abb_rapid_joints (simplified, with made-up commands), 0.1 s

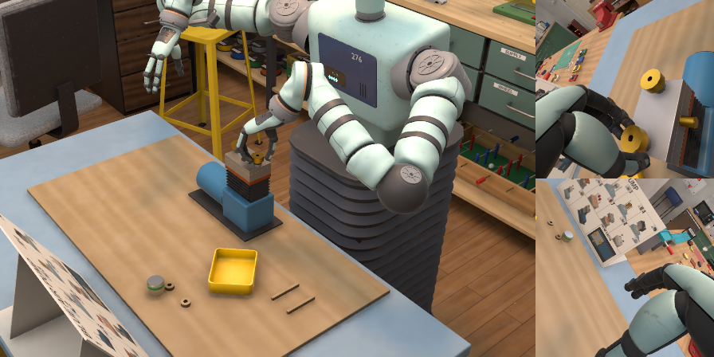R joints 65 72 -24 125 112 -109 78, 460 -208 1102, 0 0 -100, 94 34 0, 81, tips 13 -10 103, 18 89 104, 3 90 105. L joints 69 44 -44 133 94 -112 88, 401 44 1004, -1 1 -100, -79 61 1, 27, tips 13 -19 104, 18 -60 106, 3 -58 105. Torso joints 230. Base. Camera 1161 1010 1767, -53 -65 -55, -78 63 1
T_ROB_R: MoveAbsJ [65.4,71.6,-23.8,124.8,112.3,-109.1,77.8], v10, fine, tool0;
T_ROB_R: g_MoveTo 80.6;
T_ROB_R: Set_thumb [12.7,-10.3,103.3];
T_ROB_R: Set_index [17.8,89.1,104.2];
T_ROB_R: Set_middle [3.4,89.6,105.2];
T_ROB_L: MoveAbsJ [68.5,44.3,-44.2,132.8,93.8,-112.4,88.4], v10, fine, tool0;
T_ROB_L: g_MoveTo 26.9;
T_ROB_L: Set_thumb [12.7,-19.2,104.5];
T_ROB_L: Set_index [17.7,-59.8,105.5];
T_ROB_L: Set_middle [2.7,-57.5,104.9];
Set_torso [230.1];
Set_base [0.0,0.0,0.0];

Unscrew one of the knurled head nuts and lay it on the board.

T_ROB_R: MoveAbsJ [65.4,71.5,-23.9,124.7,112.4,-109.2,77.8], v10, fine, tool0;
T_ROB_R: Set_thumb [12.6,-10.2,103.3];
T_ROB_R: Set_index [17.8,89.0,104.3];
T_ROB_R: Set_middle [3.4,89.4,105.3];
T_ROB_L: MoveAbsJ [60.8,42.0,-34.0,125.8,103.5,-103.3,46.9], v500, fine, tool0;
T_ROB_L: g_MoveTo 34.6;
T_ROB_L: Set_thumb [12.9,-15.7,104.5];
T_ROB_L: Set_index [17.7,-63.7,105.5];
T_ROB_L: Set_middle [2.7,-62.7,104.9];
Set_base [-0.1,-0.1,0.0];
